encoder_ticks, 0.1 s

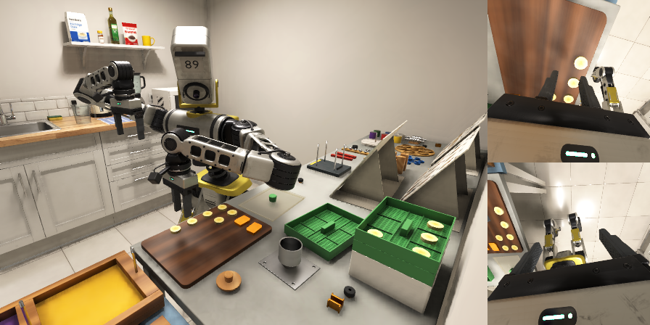R joints 122 37 -78 118 -51 104 -92, 281 -111 261, 0 0 -100, 0 -100 0, 110. L joints 81 55 -70 125 -87 104 59, 352 202 91, 0 1 -100, -18 -98 -1, 40. Torso joints 350. Base. Camera 809 716 486, -78 -51 -35, -55 83 0
3439,2473,1161,3392,1464,3227,1006,110,2968,2675,1255,3471,1057,3228,2717,40,350,0,0,2048

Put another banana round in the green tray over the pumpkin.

3440,2473,1162,3391,1465,3227,1007,110,2946,2622,1231,3454,1014,3204,2745,40,350,0,0,2048
